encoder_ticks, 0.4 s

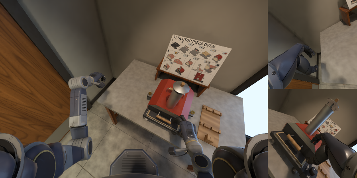R joints 3 -55 12 121 -106 8 111, 294 -268 214, 44 -7 -90, 89 -7 44, 59, tips 14 10 124, 24 83 125, 7 84 125, -10 40 66, -21 39 60. L joints 17 20 -9 92 18 -65 -18, 578 231 270, 21 -4 -98, -96 17 -21, 39, tips 15 -20 124, 24 -74 125, 6 -74 125, -10 -41 66, -21 -39 59. Torso joints 727. Base. Head 0 53. Camera 105 0 839, 60 0 -80, 0 -100 0
2082,1424,2189,3421,843,2140,3315,59,14,10,124,24,83,125,7,84,125,-10,40,66,-21,39,60,2246,2276,1945,3098,2253,1308,1842,39,15,-20,124,24,-74,125,6,-74,125,-10,-41,66,-21,-39,59,727,0,0,2048,2049,2655

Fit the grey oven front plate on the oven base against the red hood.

1962,1450,2485,3387,914,2475,3349,59,14,10,125,24,84,125,7,84,125,-10,40,66,-22,39,59,2247,2276,1945,3098,2253,1307,1842,39,16,-20,124,24,-74,125,6,-73,125,-10,-41,66,-21,-39,59,727,0,0,2048,2050,2655
